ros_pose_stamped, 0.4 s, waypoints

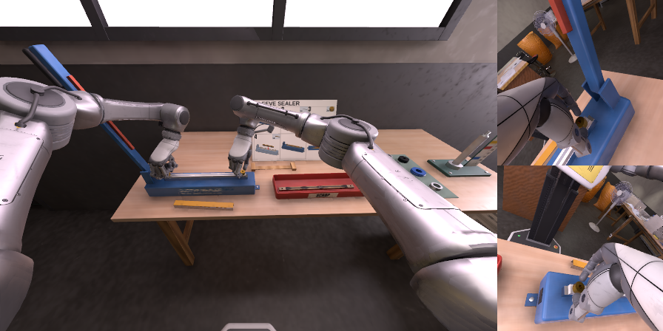R 635 25 92, 0 0 -100, -90 43 0, 12, tips 16 30 122, 18 71 123, 7 47 80, -11 44 71. L 625 324 91, 0 0 -100, 90 -43 0, 13, tips 16 -30 122, 18 -71 124, 7 -47 80, -11 -44 71. Base. Head 0 40. Camera 143 2 546, 76 0 -65, 0 -100 0
right_pose: {position: {x: 0.6348, y: 0.0254, z: 0.0920}, orientation: {x: -0.532, y: 0.847, z: -0.001, w: 0.000}}
right_gripper: {position: 0.0125}
right_thumb: {thumb_x: 0.0164, thumb_y: 0.0303, thumb_z: 0.1222}
right_index: {index_x: 0.0177, index_y: 0.0715, index_z: 0.1234}
right_middle: {middle_x: 0.0070, middle_y: 0.0466, middle_z: 0.0798}
right_ring: {ring_x: -0.0107, ring_y: 0.0439, ring_z: 0.0714}
left_pose: {position: {x: 0.6250, y: 0.3242, z: 0.0911}, orientation: {x: 0.846, y: 0.532, z: 0.000, w: 0.000}}
left_gripper: {position: 0.0128}
left_thumb: {thumb_x: 0.0163, thumb_y: -0.0303, thumb_z: 0.1224}
left_index: {index_x: 0.0178, index_y: -0.0712, index_z: 0.1238}
left_middle: {middle_x: 0.0069, middle_y: -0.0473, middle_z: 0.0800}
left_ring: {ring_x: -0.0107, ring_y: -0.0435, ring_z: 0.0713}
base: {forward: 0.0000, left: 0.0000, turn_left: 0.000}
head: {pan: -0.001, tilt: 0.698}

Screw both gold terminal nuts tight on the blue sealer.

right_pose: {position: {x: 0.6353, y: 0.0257, z: 0.0911}, orientation: {x: -0.521, y: 0.854, z: -0.001, w: -0.001}}
right_gripper: {position: 0.0021}
right_thumb: {thumb_x: 0.0173, thumb_y: 0.0355, thumb_z: 0.1222}
right_index: {index_x: 0.0184, index_y: 0.0638, index_z: 0.1235}
right_middle: {middle_x: 0.0069, middle_y: 0.0467, middle_z: 0.0801}
right_ring: {ring_x: -0.0107, ring_y: 0.0439, ring_z: 0.0715}
left_pose: {position: {x: 0.6245, y: 0.3234, z: 0.0910}, orientation: {x: 0.854, y: 0.521, z: -0.001, w: 0.000}}
left_gripper: {position: 0.0045}
left_thumb: {thumb_x: 0.0173, thumb_y: -0.0349, thumb_z: 0.1224}
left_index: {index_x: 0.0186, index_y: -0.0624, index_z: 0.1238}
left_middle: {middle_x: 0.0069, middle_y: -0.0474, middle_z: 0.0802}
left_ring: {ring_x: -0.0107, ring_y: -0.0435, ring_z: 0.0714}
